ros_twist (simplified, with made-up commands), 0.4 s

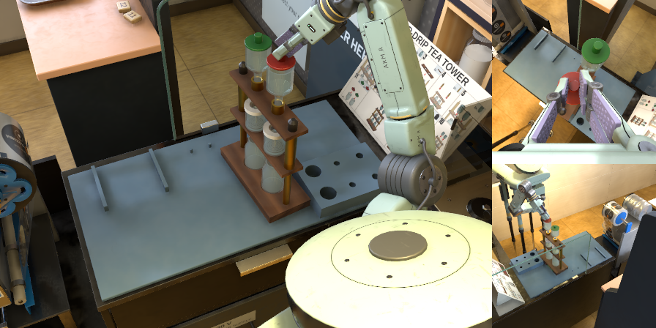R 691 -237 463, 53 27 -80, 45 -89 0, 17. Base. Camera -32 303 1111, 57 -35 -74, -53 -85 0

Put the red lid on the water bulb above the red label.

twist: {linear: {x: 0.001, y: 0.002, z: -0.022}, angular: {x: 0.00, y: 0.00, z: 0.00}}
gripper: {position: 0.010}
cmd_vel: {linear: {x: 0.000, y: 0.000}, angular: {z: 0.000}}
